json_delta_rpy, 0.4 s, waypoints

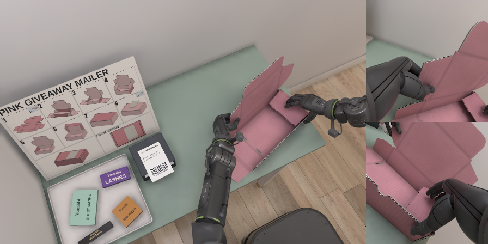R 521 -55 846, 17 12 -98, 90 39 21, 72, tips 12 -3 104, 17 81 105, 3 82 105, -12 83 102, -24 81 89. L 581 164 892, 16 -88 -45, -97 -24 11, 0, tips 13 -33 104, 18 -42 105, 3 -41 105, -10 -40 102, -24 -40 92. Base. Camera 296 489 1738, 38 -17 -91, -43 -90 0

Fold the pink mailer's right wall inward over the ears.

{"right": {"position": {"x": -3.8, "y": 12.5, "z": -10.1}, "rotation": {"roll": -5.7, "pitch": 7.2, "yaw": 0.4}, "grip": 0.88, "thumb": {"thumb_x": -0.7, "thumb_y": 0.4, "thumb_z": 0.1}, "index": {"index_x": 0.0, "index_y": -0.2, "index_z": -0.7}, "middle": {"middle_x": -0.3, "middle_y": -0.5, "middle_z": -0.1}, "ring": {"ring_x": 2.3, "ring_y": -4.6, "ring_z": 1.6}, "little": {"little_x": 0.0, "little_y": 0.4, "little_z": 0.1}}, "left": {"position": {"x": 1.2, "y": -0.5, "z": -1.2}, "rotation": {"roll": 0.1, "pitch": 0.3, "yaw": 0.0}, "thumb": {"thumb_x": 2.3, "thumb_y": -35.0, "thumb_z": -22.0}, "index": {"index_x": -2.7, "index_y": 20.9, "index_z": -12.0}, "middle": {"middle_x": 1.8, "middle_y": 9.9, "middle_z": -6.0}, "ring": {"ring_x": 1.1, "ring_y": 6.9, "ring_z": -3.9}, "little": {"little_x": 0.1, "little_y": 0.0, "little_z": 0.0}}, "base": {"forward": -0.1, "left": 0.1, "turn_left": 0.0}}
